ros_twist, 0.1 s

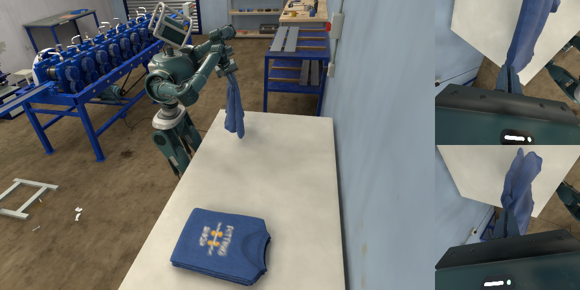R 407 -78 1206, 23 36 -90, -89 -29 -35, 4. L 350 115 1204, 36 2 -93, -89 -29 -35, 4. Base. Camera 749 -1478 1817, -25 77 -58, 96 26 -7

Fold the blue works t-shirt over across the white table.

right_twist: {linear: {x: 0.052, y: 0.068, z: 0.000}, angular: {x: 0.01, y: -0.04, z: 0.50}}
right_gripper: {position: 0.000}
left_twist: {linear: {x: -0.044, y: 0.018, z: -0.001}, angular: {x: 0.03, y: -0.02, z: 0.50}}
left_gripper: {position: 0.000}
cmd_vel: {linear: {x: 0.000, y: 0.000}, angular: {z: 0.00}}
